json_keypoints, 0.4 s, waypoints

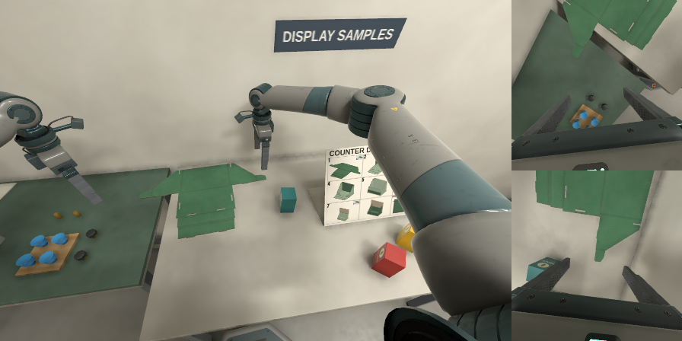R 744 -160 147, -2 0 -100, 100 0 -2, 128. L 613 422 223, -1 0 -100, -76 -65 1, 128. Base. Head -11 45. Camera 138 -14 682, 69 -14 -71, -20 -98 0
{"right": {"points": [745.6, -159.7, 267.3, 669.8, -159.2, 148.5, 817.7, -159.8, 146.1]}, "left": {"points": [614.2, 422.6, 342.7, 556.7, 374.1, 223.5, 668.9, 470.6, 221.9]}, "base": [0.0, 0.0, 0.000], "head": [-0.200, 0.780]}

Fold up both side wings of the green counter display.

{"right": {"points": [754.2, -161.6, 260.0, 680.0, -161.3, 140.2, 828.0, -161.9, 139.9]}, "left": {"points": [712.1, 366.6, 285.3, 639.8, 350.8, 165.4, 784.3, 382.7, 165.3]}, "base": [0.0, -0.2, 0.000], "head": [-0.198, 0.779]}
